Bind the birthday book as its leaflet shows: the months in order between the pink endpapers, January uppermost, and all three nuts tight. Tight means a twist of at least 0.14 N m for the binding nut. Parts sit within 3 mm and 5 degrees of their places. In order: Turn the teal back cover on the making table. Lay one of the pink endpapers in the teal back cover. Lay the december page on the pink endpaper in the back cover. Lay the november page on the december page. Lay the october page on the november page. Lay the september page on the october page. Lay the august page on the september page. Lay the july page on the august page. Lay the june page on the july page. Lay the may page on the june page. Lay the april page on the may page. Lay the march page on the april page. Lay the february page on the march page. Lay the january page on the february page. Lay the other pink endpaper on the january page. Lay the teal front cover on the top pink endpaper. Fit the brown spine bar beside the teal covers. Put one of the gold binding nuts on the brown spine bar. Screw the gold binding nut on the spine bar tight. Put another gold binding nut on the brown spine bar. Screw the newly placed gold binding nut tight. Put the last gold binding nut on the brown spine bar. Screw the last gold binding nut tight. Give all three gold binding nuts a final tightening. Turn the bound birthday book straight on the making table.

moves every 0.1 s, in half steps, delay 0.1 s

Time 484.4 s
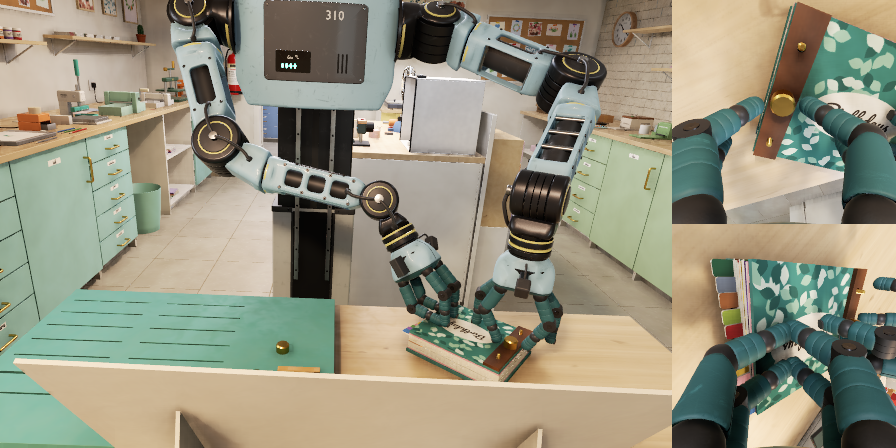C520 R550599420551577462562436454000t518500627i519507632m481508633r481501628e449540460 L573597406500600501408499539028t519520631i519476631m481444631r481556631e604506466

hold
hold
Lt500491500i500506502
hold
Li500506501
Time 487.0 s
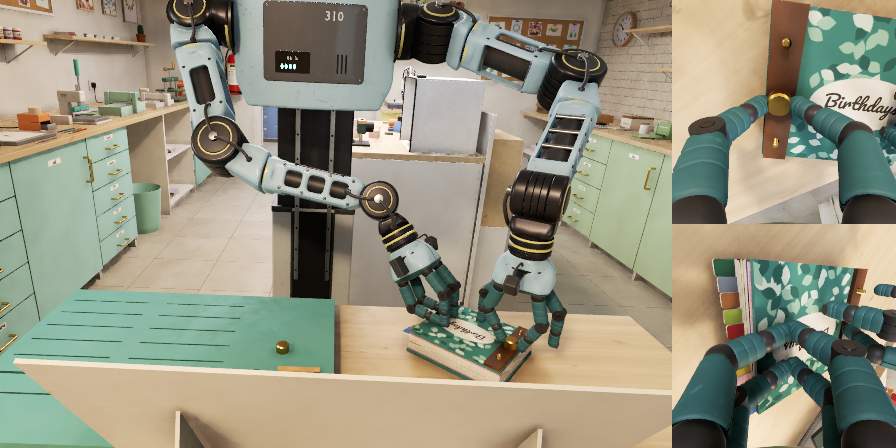C520 R550599420551577462562436454000t518500627i519507632m481508633r481501628e450540460 L574597406501600501418500557013t519511631i519481634m481444631r481556631e604505465

L505498494501532502500
L505498494501532502500
L503498495500524500500
L501498497500514500500
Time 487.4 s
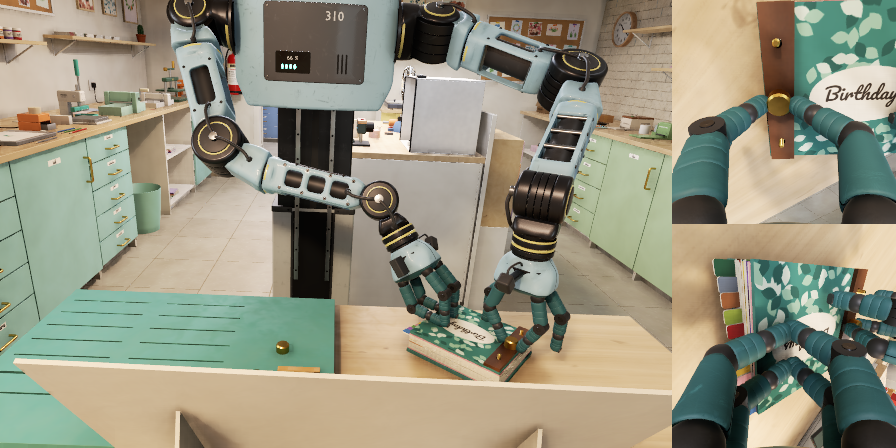C520 R550599420551577462562436454000t518500627i519507632m481508633r481501628e450540460 L575597405500600501428499570013t519511631i519481634m481444631r481556631e604505465

hold
hold
hold
L501498497500512500500
L503498495500524500500
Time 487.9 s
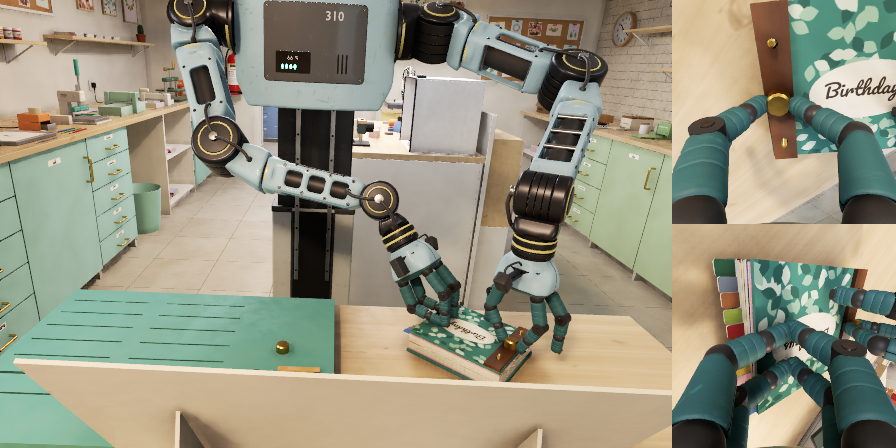C520 R550599420551577462562436454000t518500627i519507632m481508633r481501628e450540460 L575597405501600501431500573013t519510630i519481634m481444631r481556631e604505465

L505500494500532500500
L504500492500532500500
L503498495501524502500
hold
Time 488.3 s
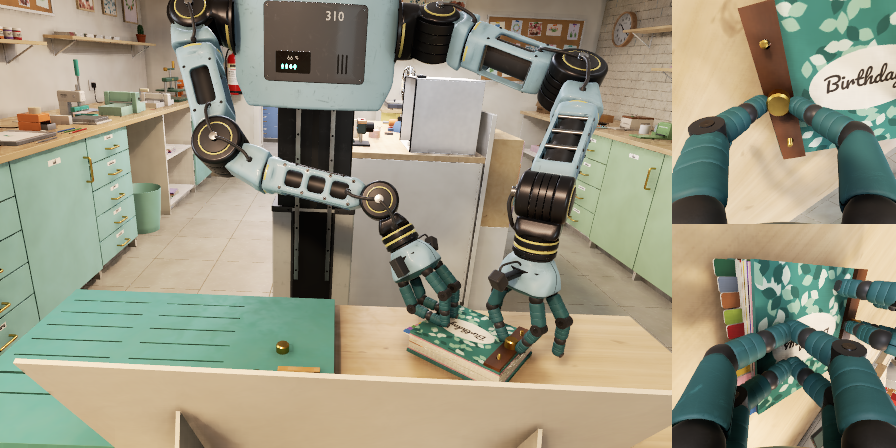C520 R550599420551577462562436454000t518500627i519507632m481508633r481501628e450540460 L575597405501600501441500581013t519510630i519481634m481444631r481556631e604505464

hold
L499498498500502500500
hold
hold
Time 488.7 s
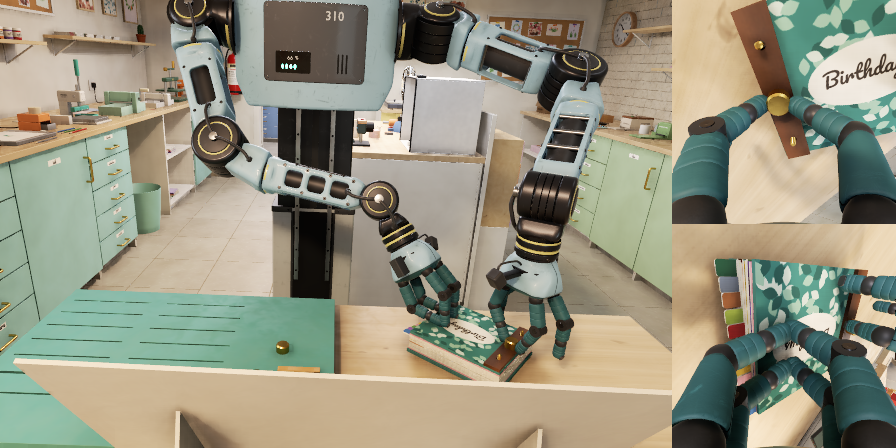C520 R550599420551577462562436454000t518500627i519507632m481508633r481501628e450540460 L576597404500600501448499585013t520510630i519481635m481444631r481556631e604505464

Lt500509500i500495500
Lt500512499i500492500
Li500491500
Lt500507500i500495499
Lt499499501i500500498
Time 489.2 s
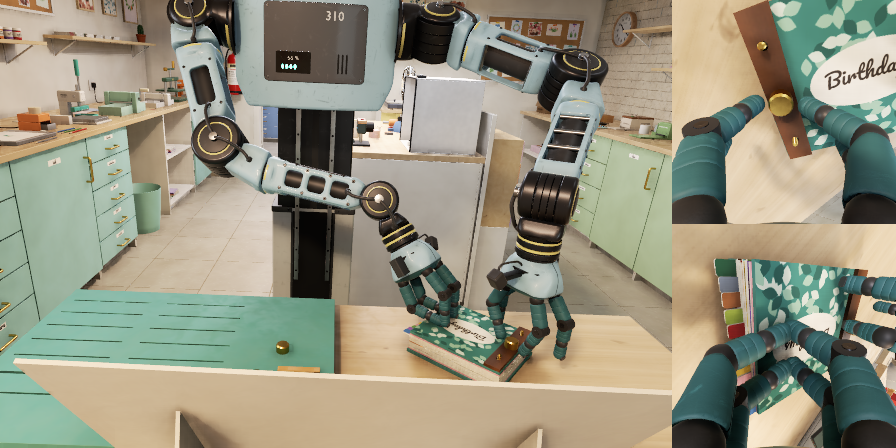C520 R550599420551577462562436454000t518500627i519507632m481508633r481501628e449540460 L576597404501600501448500585029t520520630i519475635m481444631r481556631e604505464

Lt499497501
Lt499496501i500502498
Li500502498
hold
hold
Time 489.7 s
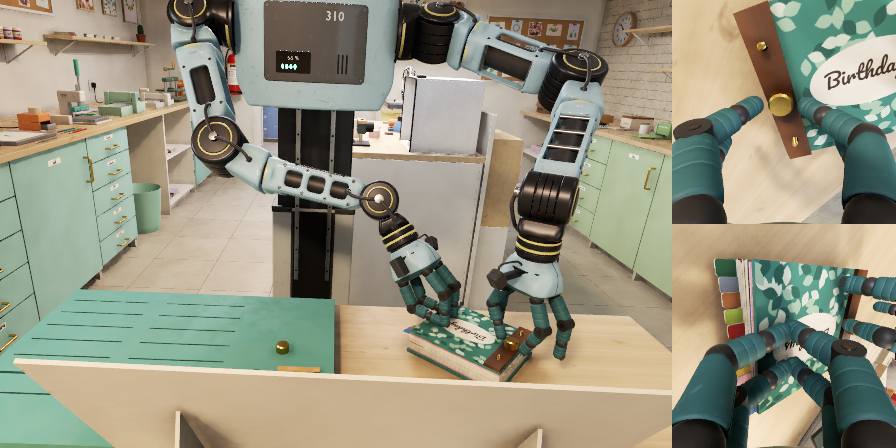C520 R550599420551577462562436454000t518500627i519507632m481508633r481501628e449540460 L576597404500600501448499585027t518518631i519476632m481444631r481556631e604505464

L498496501
L498492501
L498486501
L499482503500496500500
L497486505500482500500
L495492506500462500500
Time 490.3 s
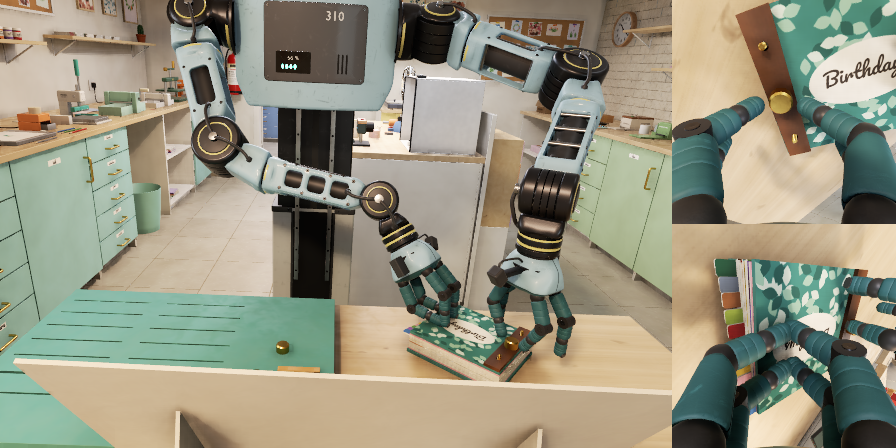C520 R550599420551577462562436454000t518500627i519507632m481508633r481501628e449540460 L576595404500600501448499585025t518518631i519477631m481444631r481556631e604504465

L492496509500438500500
L487498510500418500500
L483498512500396500500
L480498508500378500500
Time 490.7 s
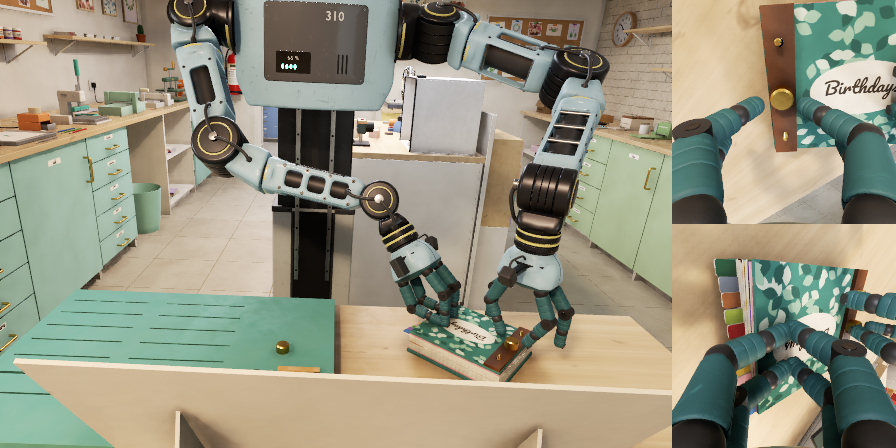C520 R550599420551577462562436454000t518500627i519507632m481508633r481501628e449540460 L575594405500600501429499571025t518518631i519477631m481444631r481556631e605504465

L476498505500366500500
L475498501500360500500
L476498497500360500500
L479498494500358500500e490506488
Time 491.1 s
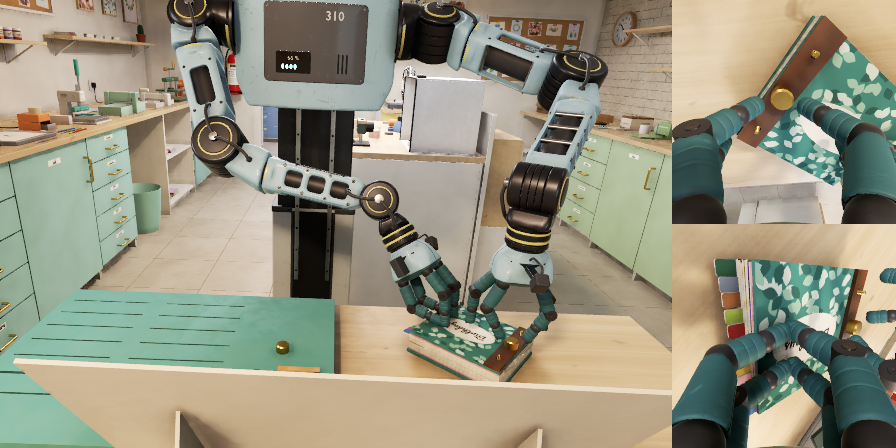C520 R550599420551577462562436454000t518500627i519507632m481508633r481501628e449540460 L571594405499600501400499499025t518518631i519476631m481444631r481556631e605506466

L480498489500358500500
L483498486500358500500
L484498482500360500500
L488498481500360500500
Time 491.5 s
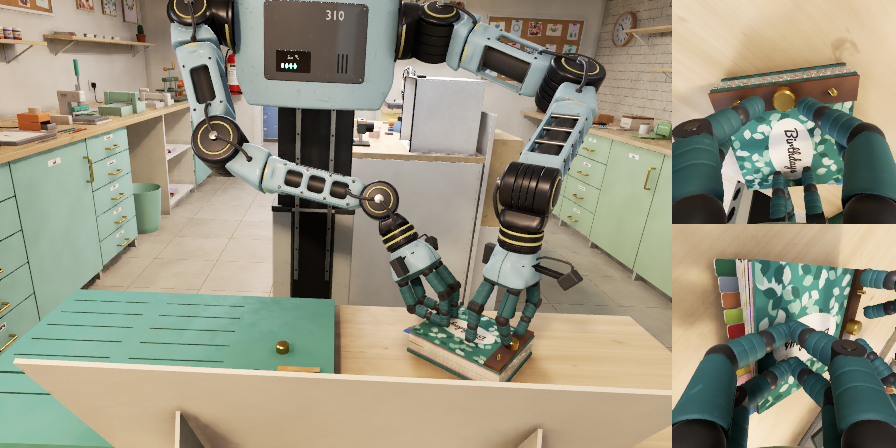C520 R550599420551577462562436454000t518500627i519507632m481508633r481501628e449540460 L568594403499600500432499427025t518518631i519476631m481444631r481556631e603507464

L493498477499360498500
L497500478500360500500
L502498480500360500500
L505496482500360500500
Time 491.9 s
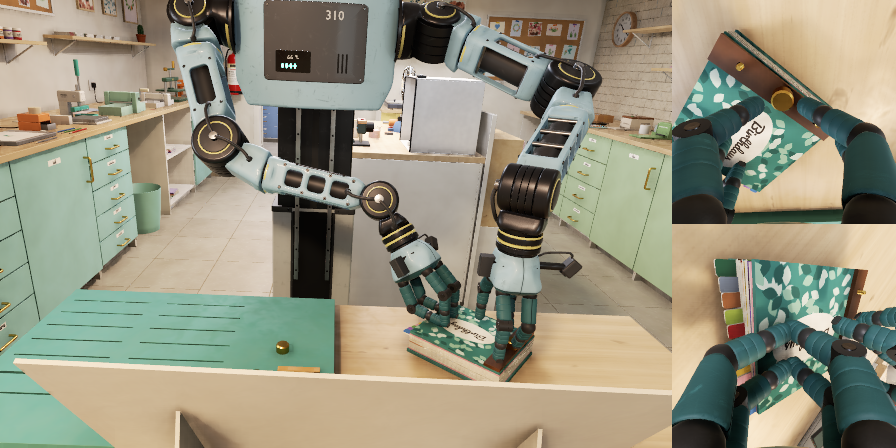C520 R550599420551577462562436454000t518500627i519507632m481508633r481501628e449540460 L567594400499600500505500400025t518518631i519476631m481444631r481556631e601509462

L510496484500358500500
L512498486500358500500e494504494
L517498488500358500500
L518498490500360500500
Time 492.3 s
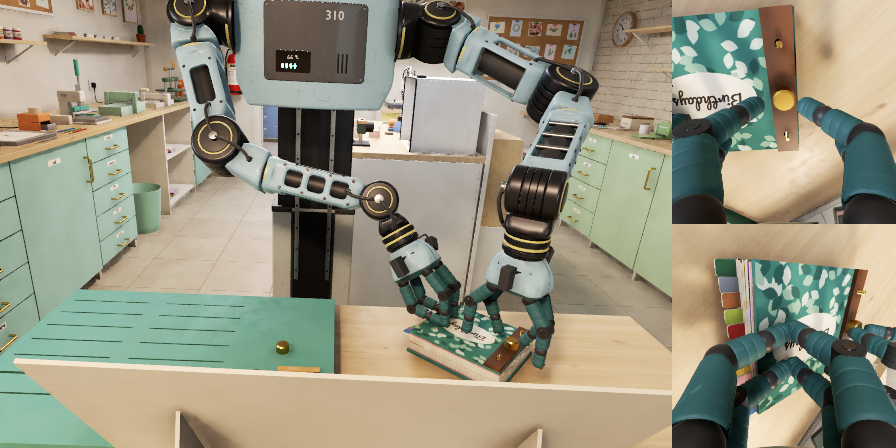C520 R550599420551577462562436454000t518500627i519507632m481508633r481501628e449540460 L569594397499600499576500435025t518518631i519476631m481444631r481556631e600511462

L520496496500360500500
L519498500500362500500
L518498505500372500500
L517498507500388500500
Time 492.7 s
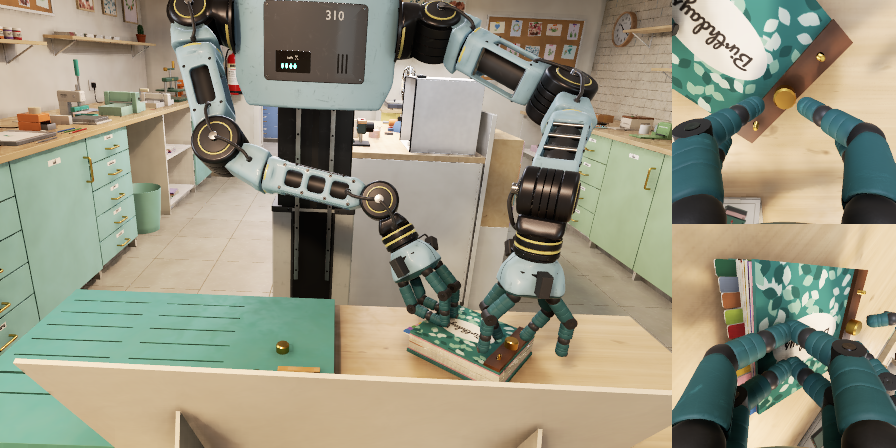C520 R550599420551577462562436454000t518500627i519507632m481508633r481501628e449540460 L572594395500600499600500500025t518518631i519476631m481444631r481556631e600512462

L513498507500410500500
L511498507500430500500
L506498506500456500500
hold
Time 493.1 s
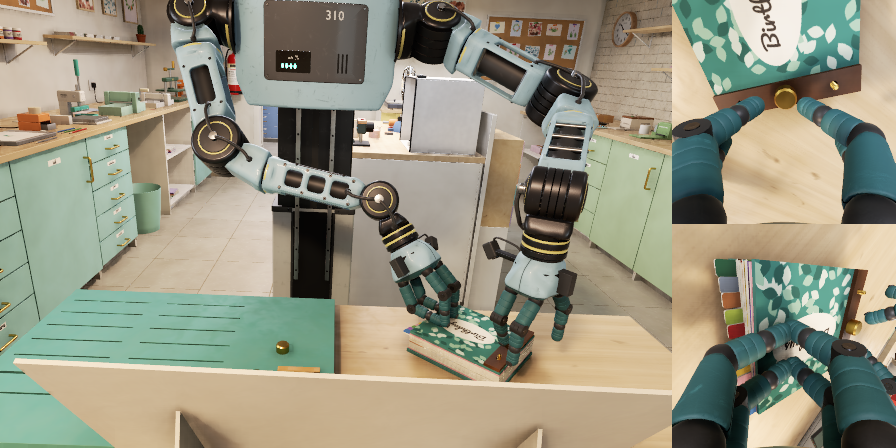C520 R550599420551577462562436454000t518500627i519507632m481508633r481501628e449540460 L575594396500600499581500558025t518518631i519476631m481444631r481556631e600512464

L499498503
hold
hold
hold
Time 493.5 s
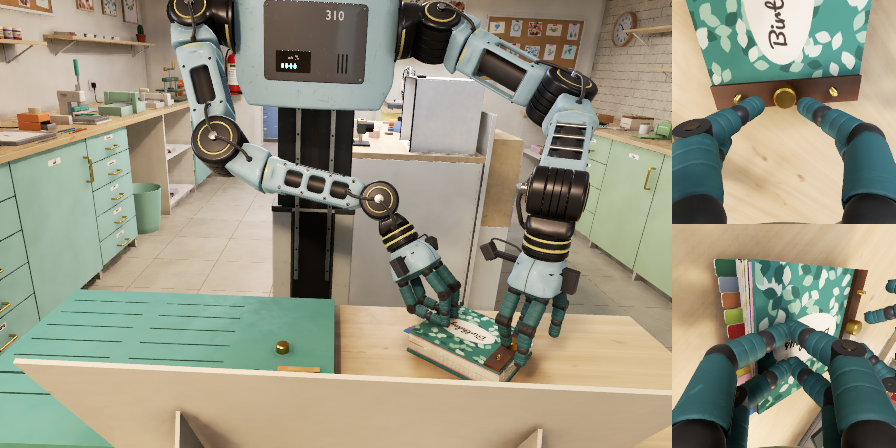C520 R550599420551577462562436454000t518500627i519507632m481508633r481501628e449540460 L575593397500600499572500569025t518518631i519476631m481444631r481556631e601512464

Lt500494500i500507501
hold
Li500508500
Li500507499
hold
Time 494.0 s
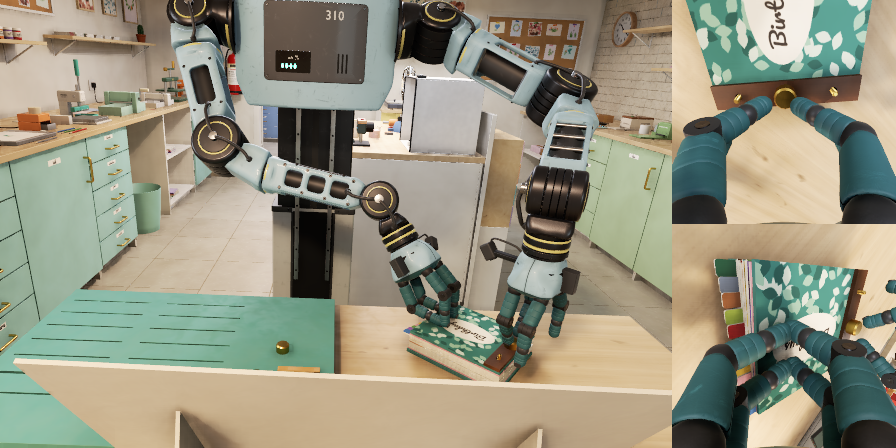C520 R550599420551577462562436454000t518500627i519507632m481508633r481501628e449540460 L575593397500600499572500569014t518513631i519483632m481444631r481556631e601512464

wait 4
L499500503
L499502503
L499504503
L499506503
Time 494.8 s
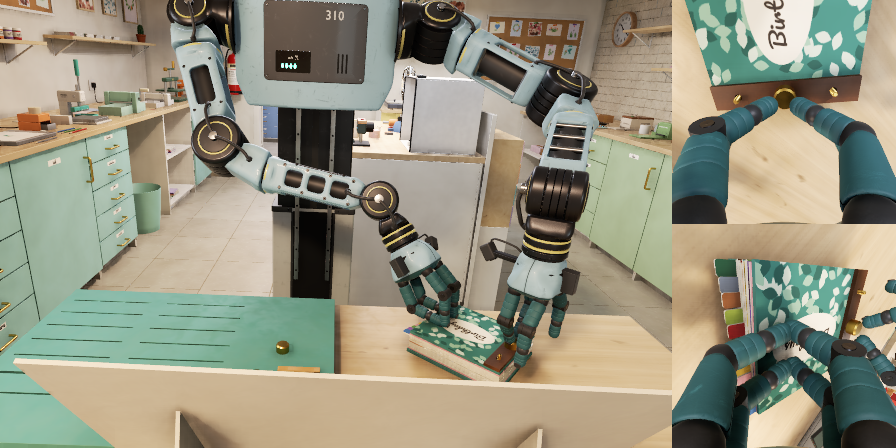C520 R550599420551577462562436454000t518500627i519507632m481508633r481501628e449540460 L575594397500600499572500569009t518512631i519487631m481444631r481556631e601512464

L499508503
L499508503
L499508503
L499508503t501501501
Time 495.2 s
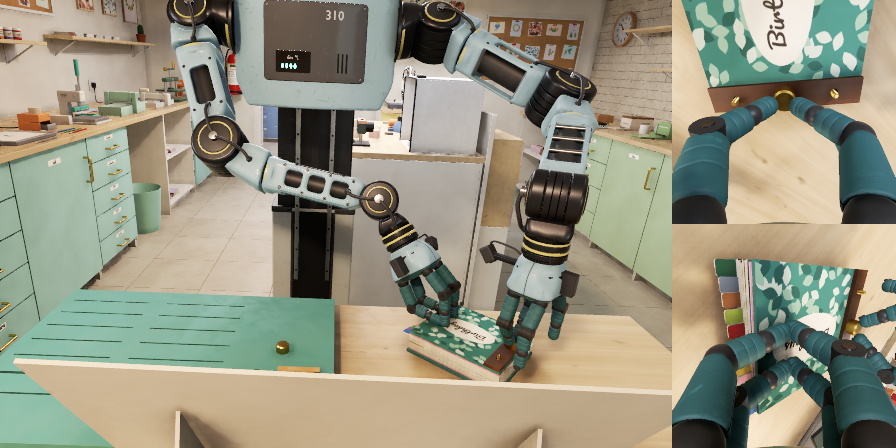C520 R550599420551577462562436454000t518500627i519507632m481508633r481501628e449540460 L575595397500600499572500569008t518512631i519487631m481444631r481556631e600513464

Lt501502502i500501501
hold
Lt501502502
Lt500499500i500503500
hold
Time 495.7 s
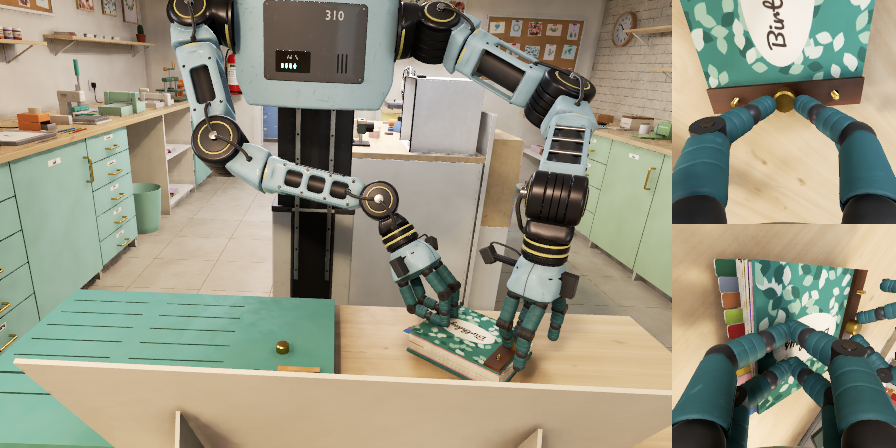C520 R550599420551577462562436454000t518500627i519507632m481508633r481501628e450540460 L575595397500600500572500569013t519515633i519486632m481444631r481556631e600513464

hold
L496504499499518498500
L493502498499538498500
L491502497499562498500
L486504496500578500500
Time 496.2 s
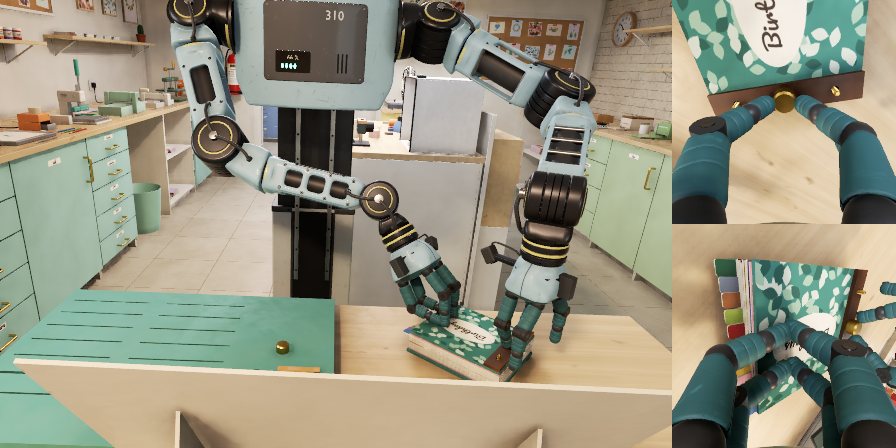C520 R550599420551577462562436454000t518500627i519507632m481508633r481501628e450540460 L575595397500600500578500563015t519516633i519485633m481444631r481556631e600513464

L484504497500590500500
L484502497500596500500
L485500498499600498500
L484500501499600498500
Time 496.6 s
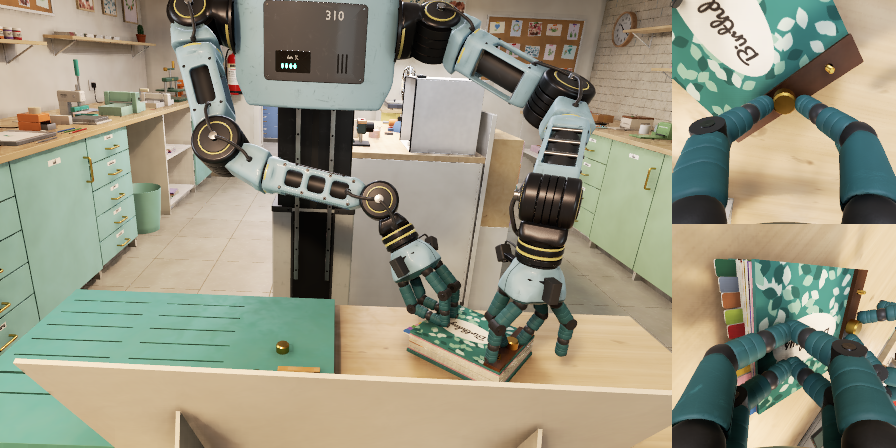C520 R550599420551577462562436454000t518500627i519507632m481508633r481501628e450540460 L573596396500600500599500514016t519516633i519484633m481444631r481556631e599513462

L482498503500596500500t499495497i500505497e500490492
L483498505500592500500t498492495
L485498507500580500500t498490494
L488498508500568500500t499488493
